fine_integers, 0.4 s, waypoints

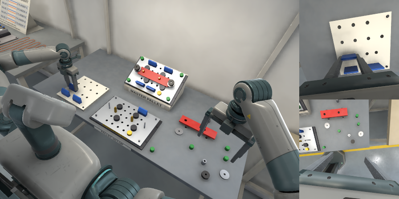R 402 -420 313, 0 0 -100, -25 -97 0, 128. L 493 484 45, 0 0 -100, 0 -100 0, 57. Base. Camera -45 -347 867, 64 31 -71, 52 -85 9
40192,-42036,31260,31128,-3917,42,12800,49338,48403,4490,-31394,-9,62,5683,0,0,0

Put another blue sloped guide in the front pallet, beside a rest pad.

40187,-42018,31271,31135,-3918,44,12800,50160,44942,9787,-31385,-4,42,4685,-1,-2,-3
